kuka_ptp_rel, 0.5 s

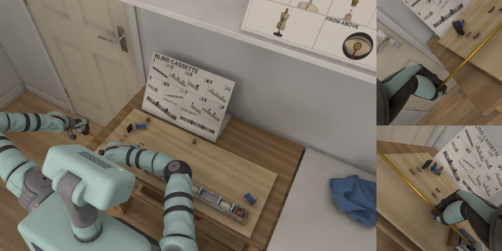R joints 101 -5 -90 71 82 -96 134, 440 207 35, -1 0 -100, 100 0 -1, 0, tips 13 37 103, 19 42 105, 4 40 104. L joints 71 106 -99 109 65 -19 52, 443 488 31, 0 0 -100, -100 0 0, 0, tips 12 -36 103, 18 -41 105, 4 -39 104. Torso joints 205. Base. Camera -39 -340 1128, 54 31 -78, 50 -87 0

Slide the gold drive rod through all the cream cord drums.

R: PTP_REL {A1 -0.34, A2 4.06, A3 -0.70, A4 6.10, A5 -0.11, A6 -0.95, A7 2.46}
L: PTP_REL {A1 -0.92, A2 -0.53, A3 2.00, A4 3.36, A5 -7.03, A6 -3.47, A7 9.66}
